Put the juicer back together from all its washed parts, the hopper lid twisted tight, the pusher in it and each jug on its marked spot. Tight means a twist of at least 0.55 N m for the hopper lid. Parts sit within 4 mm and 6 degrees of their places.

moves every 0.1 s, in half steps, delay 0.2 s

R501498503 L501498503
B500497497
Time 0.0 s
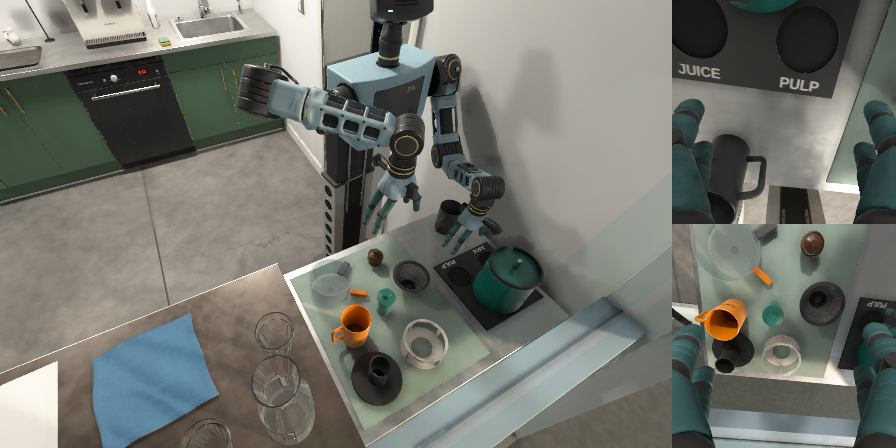C548 R539649386501600499582500557112t519434631i519566631m481566631r481434631e466583409 L609711416500600500418500443112t519566631i519434631m481434631r481566631e604680489

B501490490
B502480480
B502470470
B502461461
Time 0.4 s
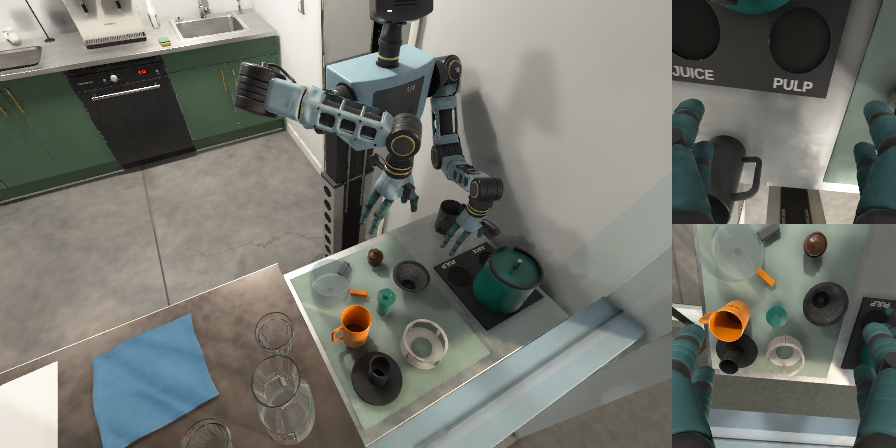C548 R534649384500600499584500554112t519434631i519566631m481566631r481434631e460583408 L605711412499600499416499446112t519566631i519434631m481434631r481566631e600680484

R488502497 B503454454
B503448448
B503445445
B502443443
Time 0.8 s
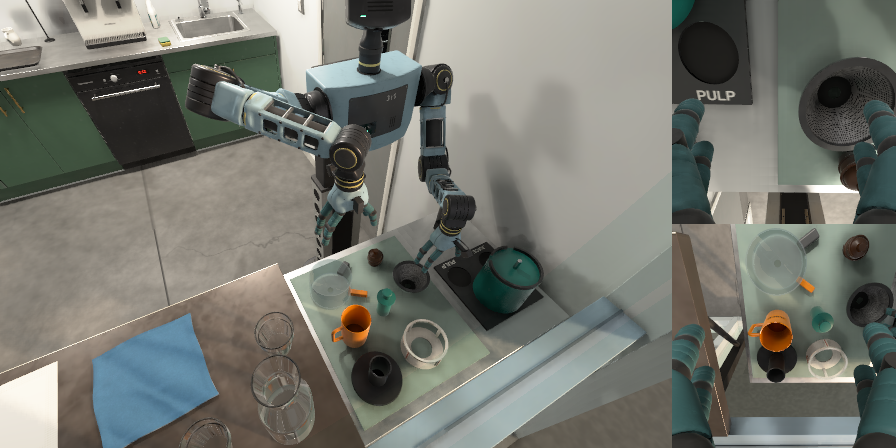C548 R501649373501600500591500542112t519434631i519566631m481566631r481434631e432583408 L575711392500600500410500457112t519566631i519434631m481434631r481566631e581680464

B502443442
B503444444
B503448448
B502453453
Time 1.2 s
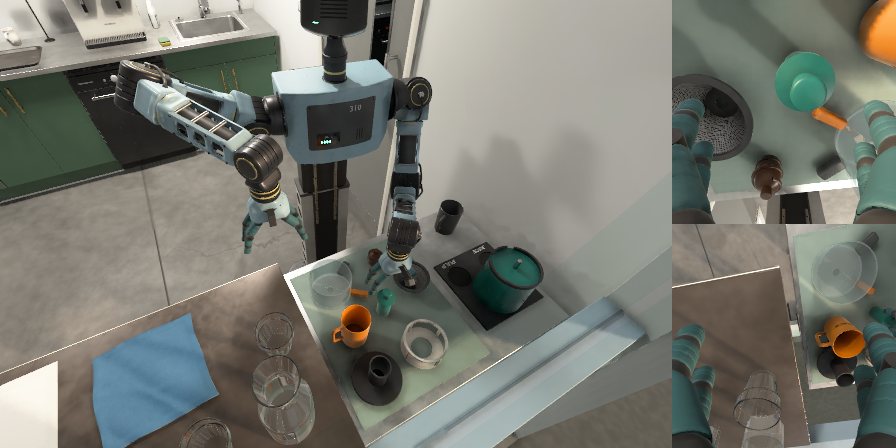C548 R458649367501600499596499526112t519434631i519566631m481566631r481434631e397583413 L535710373500600500404500473112t519566631i519434631m481434631r481566631e553680443

B502460460
B502469469
L507500504 B502478478
B501488488
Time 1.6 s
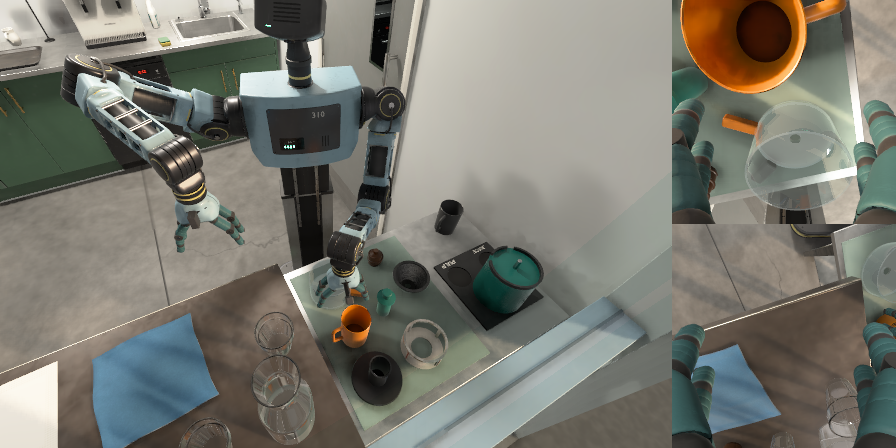C548 R427649367501600499599499514112t519434631i519566631m481566631r481434631e373583420 L504710363500600500401500485112t519566631i519434631m481434631r481566631e532680431

hold
hold
hold
hold
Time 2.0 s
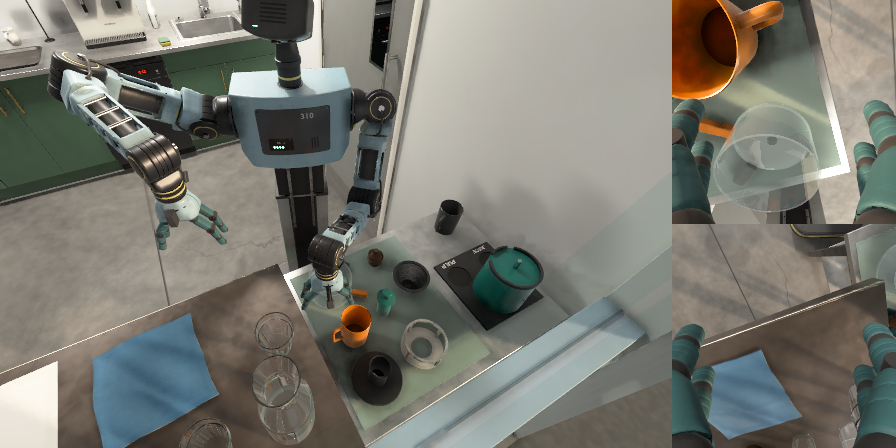C548 R423649367500600499599500512112t519434631i519566631m481566631r481434631e369583421 L499711362500600500401500487112t519566631i519434631m481434631r481566631e528680429

hold
R477524511 L496490514500510500500t500494500i500506500m500506500r500494500e540496489
R462550524 L498484527500520500500t500488500i500512500m500512500r500488500e572492483
R447576533 L500480538500536500500t500488500i500512500m500512500r500488500e583488480
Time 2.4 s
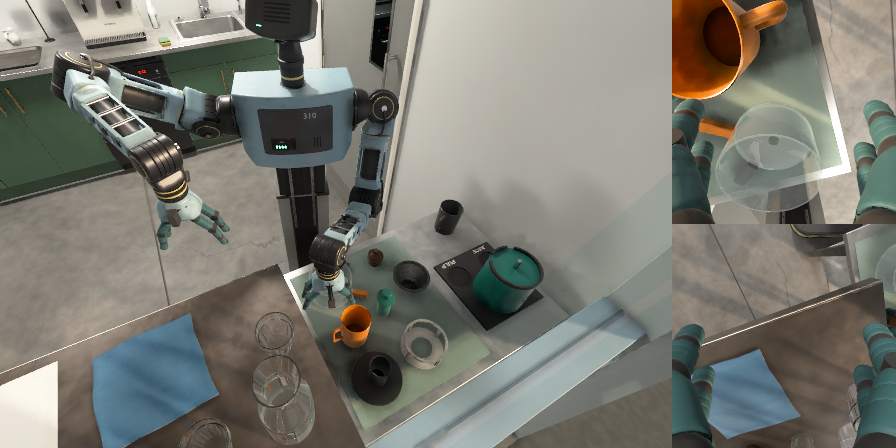C548 R422650367501600499599499512112t519434631i519566631m481566631r481434631e368584422 L499710362500600500401500489112t519565631i519435631m481435631r481565631e529680428

R437590541 L498480541502550501500t500489500i500511500m500511500r500489500e574486482
R431600547 L496480540502562501500t500489500i500511500m500511500r500489500e562482484
R429602550 L498480538502568501500t500489500i500511500m500511500r500489500e553482486
R442592549e450620551 L498482534502564501500t500497500i500506500m500506500r500494500e545482488
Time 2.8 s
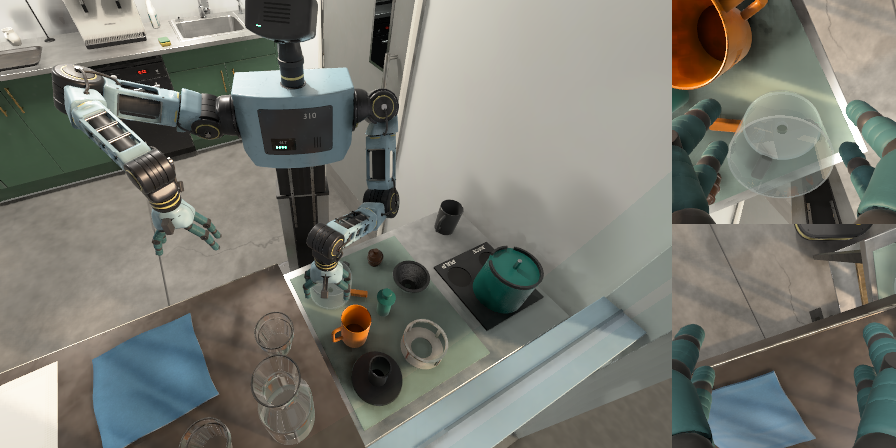C548 R411665373501600499599499512112t519434631i519566631m481566631r481434631e358597428 L498707368500600499401500515085t519550631i519449631m481449631r481551631e542678426

R457580544e474552545 L499484528502556501500t500485499i500524498m500524498r500476498e543478484
R463568541 L501486524502550501500t500496500i500506500m500506500r500494500e542474481
R457570547 L504484524502552501500t500481497i500525496m500525496r500475496e549464474
R451580557 L503482530502562501500t500505500i500492500m500492500r500508500e557452469
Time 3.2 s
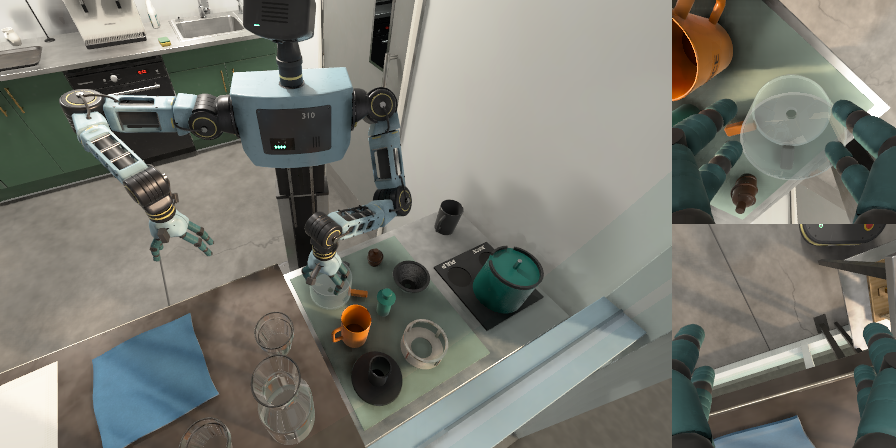C548 R402680380501600499599499513112t519434631i519566631m481566631r481434631e352608436 L497704373500600499412501548055t519537631i519466631m481466631r481534631e550674423

R444592564 L499480532502572501500e561438462
R441596569 L495478535502576501500e559428461
R441598574 L495480535503578499500e552424461
R444596576 L497480536504578500500e544426466
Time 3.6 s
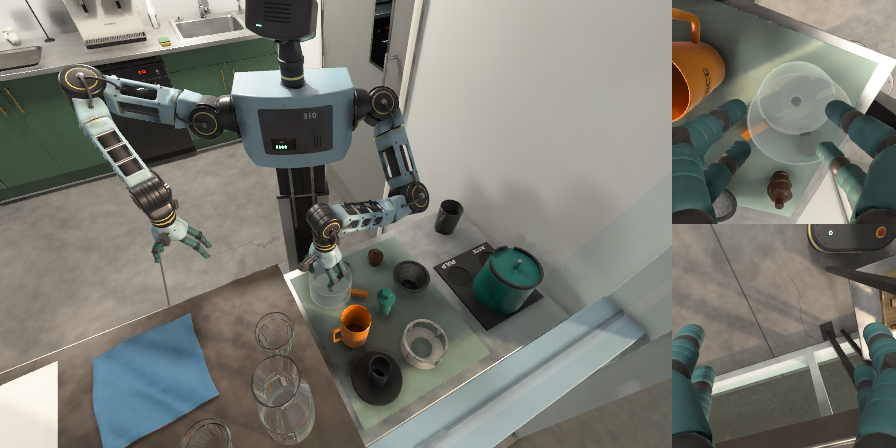C548 R393695390501600499599499512112t519434631i519566631m481566631r481434631e354598441 L497701378500600499437501578064t519541631i519461631m481461631r481539631e559665418

R449596579 L500486535503576502500e532444478
R454594582 L501494533503572502500e522466490
R458594584 L501506529502562501500
R458594587 L501516524502552501500
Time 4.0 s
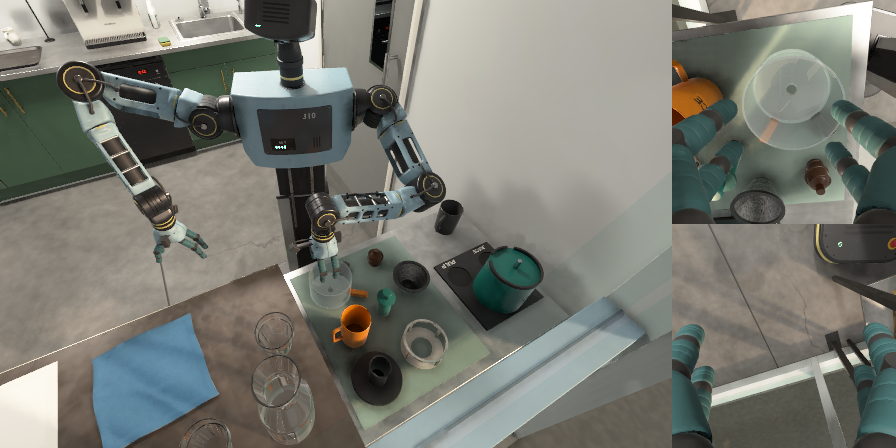C548 R384712403501600499599499512112t519434631i519566631m481566631r481434631e354597441 L496699383500600500477500597068t519542631i519458631m481458631r481542631e566655413

R464588581 L498524518502538501500
R468576572 L500526512502524501500
R479552550 L501520506500512500500
R489526529
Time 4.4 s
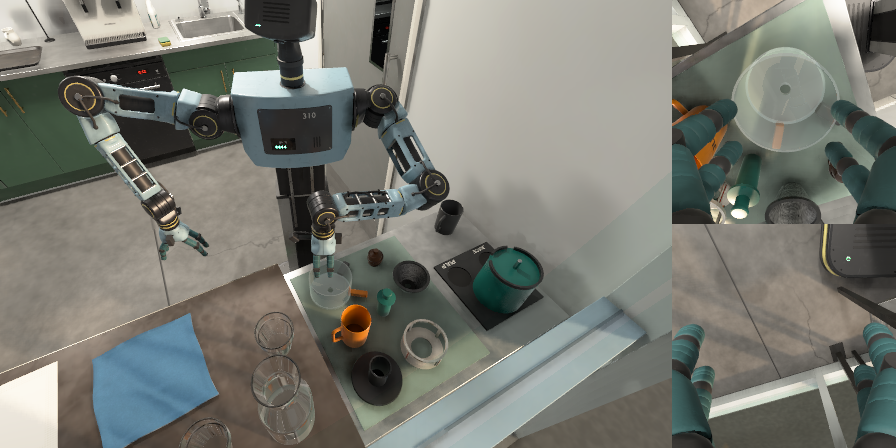C548 R377728416501600499599499512112t519434631i519566631m481566631r481434631e352605440 L496702386500600500503500600068t519542631i519458631m481458631r481542631e567655414

hold
hold
hold
hold
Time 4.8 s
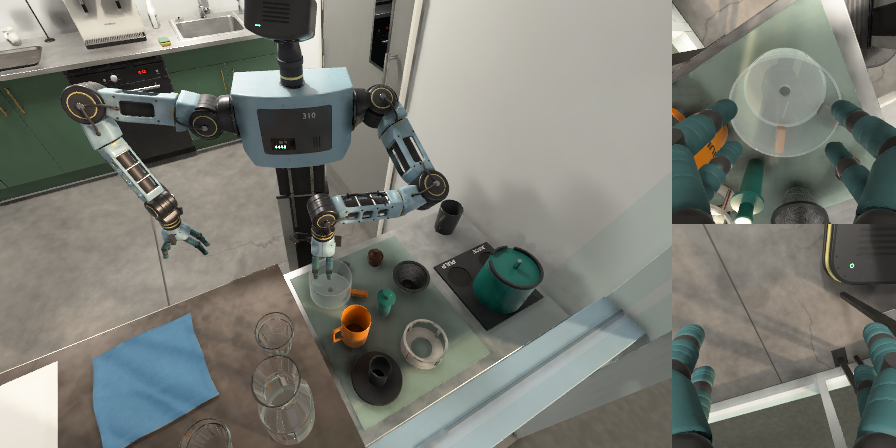C548 R375732420501600499599499512112t519434631i519566631m481566631r481434631e351607441 L496704386500600500505500600068t519542631i519458631m481458631r481542631e567655414

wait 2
L502498504
L504498505
hold
R502498504 L502500504
hold
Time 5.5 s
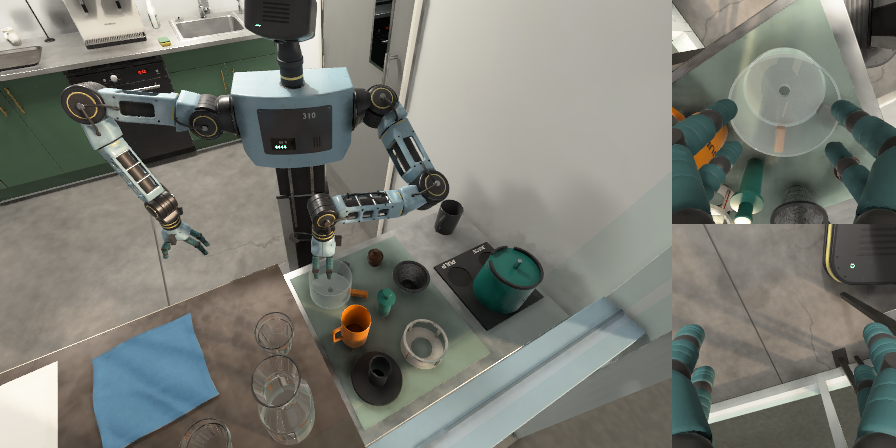C548 R375731419501600499599500512112t519434631i519566631m481566631r481434631e351607441 L496703387500600500505500600068t519542631i519458631m481458631r481542631e567655415

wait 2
R502504501 L502504501
R502516501e501518498 L502516501e498516499
R502528501e501530498 L502528504e499528497
R501530503e501532498 L502532504e499534497
R501520503 L503522502e498524499
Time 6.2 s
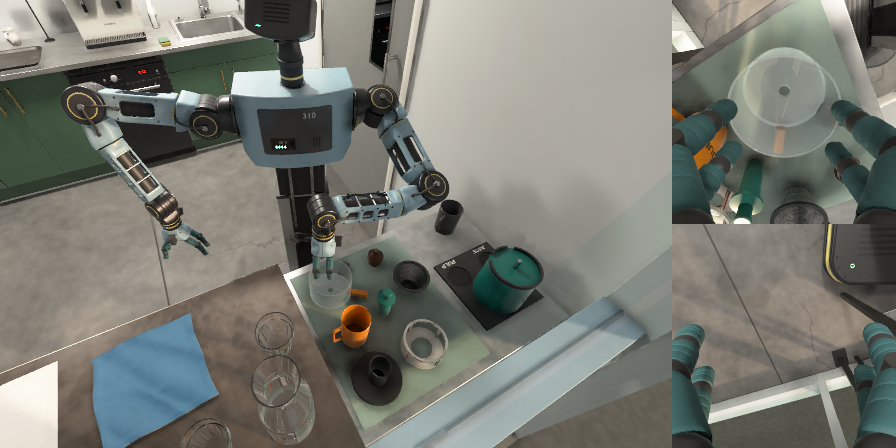C548 R375733420501600499599500512112t519434631i519566631m481566631r481434631e351609440 L496705387500600500505500600068t519542631i519458631m481458631r481542631e567658415

L502510501
hold
hold
L516524501
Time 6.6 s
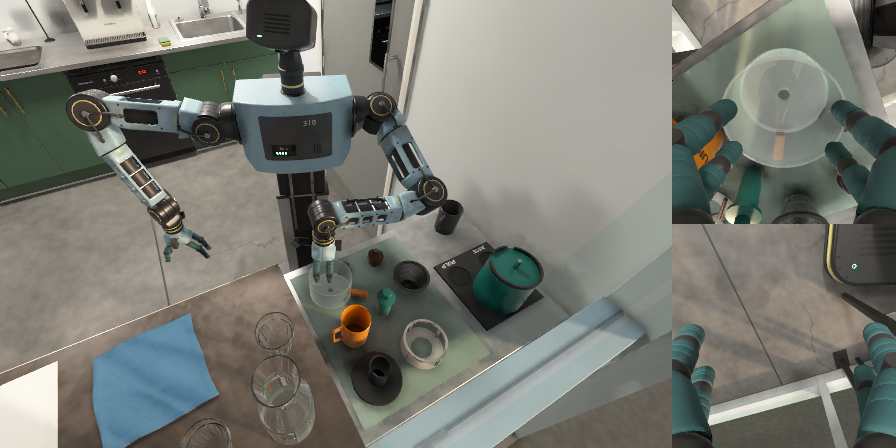C548 R375737420501600499599500512112t519434631i519566631m481566631r481434631e351612440 L496709387500600500505500600068t519542631i519458631m481458631r481542631e567661415

L531548500
L531566500
L521572504500500500500
L510572504
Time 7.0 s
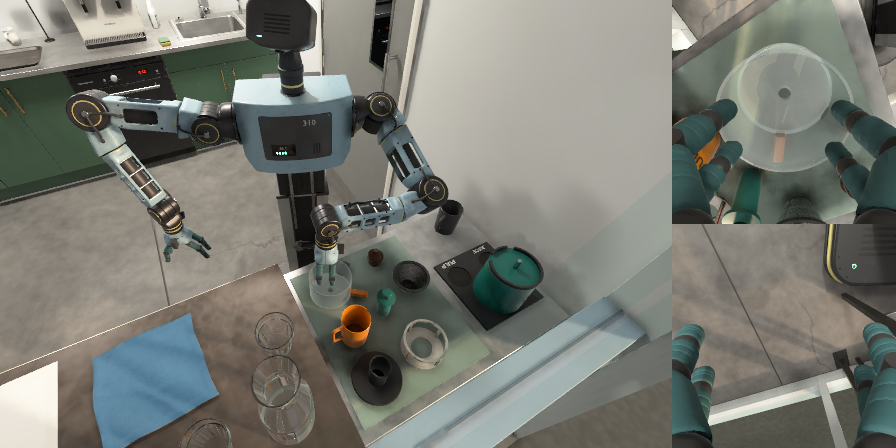C548 R375737420501600499599500512112t519434631i519566631m481566631r481434631e351612440 L500715386500600500505500600068t519542631i519458631m481458631r481542631e570662417

R502500501 L502564504
L501544503
hold
hold
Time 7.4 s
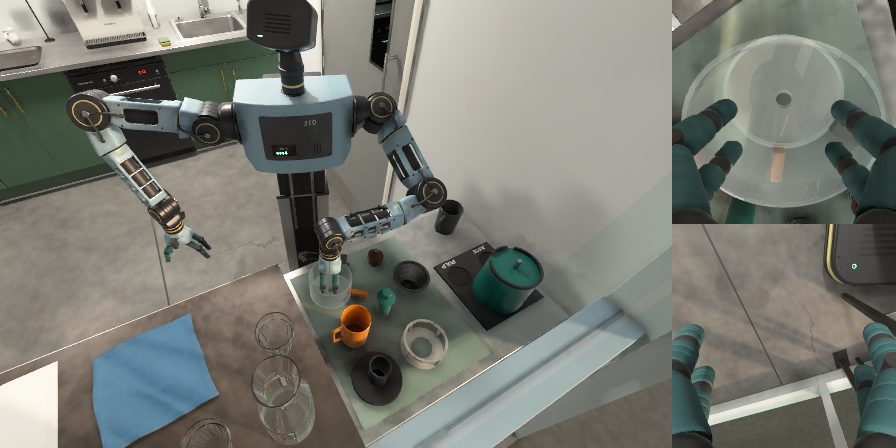C548 R375737420501600499599500512112t519434631i519566631m481566631r481434631e351612440 L500726387500600501505499600068t519542631i519458631m481458631r481542631e569666420

hold
hold
hold
Lt500511500i500489500m500489500r500511500
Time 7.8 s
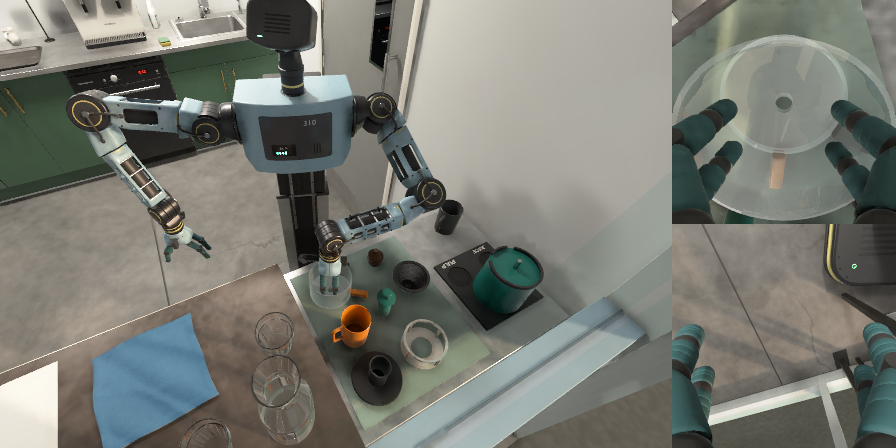C548 R375737419500600499599500512112t519434631i519566631m481566631r481434631e351612440 L501727387500600501505499600068t519542631i519458631m481458631r481542631e569666420

hold
Li500490500m500490500r500510500
Lt500505500i500491500m500491500r500506500
Lt500508499i500489499m500490499r500507499
Lt500511498i500486498m500487498r500510499
Lt500514497i500482495m500483496r500514497
Lt500517495i500480494m500480494r500517496
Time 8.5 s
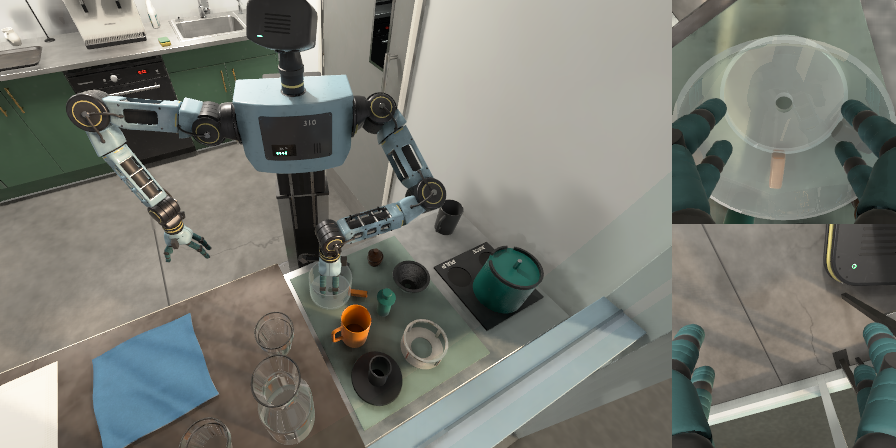C548 R375737419501600499599500512112t519434631i519566631m481566631r481434631e351612440 L501727387500600500505500600085t519550632i519449633m481448633r481552632e569666420

Lt500519494r500518495
Lt500521492r500517494
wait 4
L504474505
L510446506
L528414508502496501500
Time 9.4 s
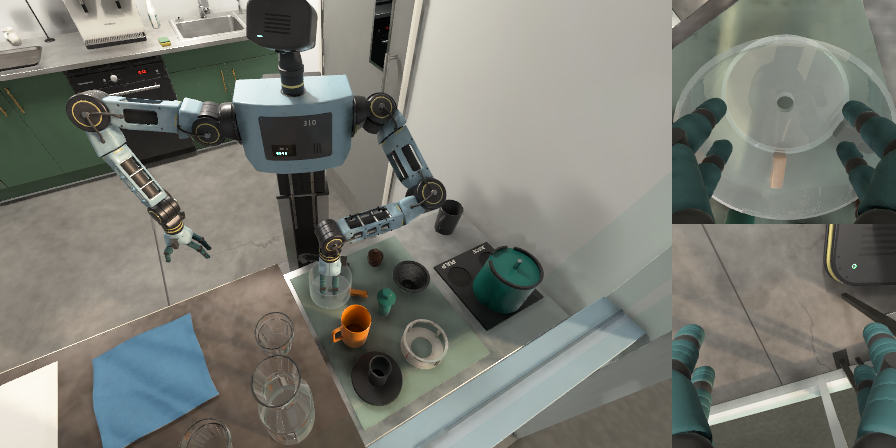C548 R375737419501600499599500512112t519434631i519566631m481566631r481434631e351612440 L501727387500600500505500600085t518551631i519450633m481449633r481552632e569666420

L550396514500490500500e548456506
L575394520500482500500e565448524
L596402524500474500500e576446540
L607414524501466498500
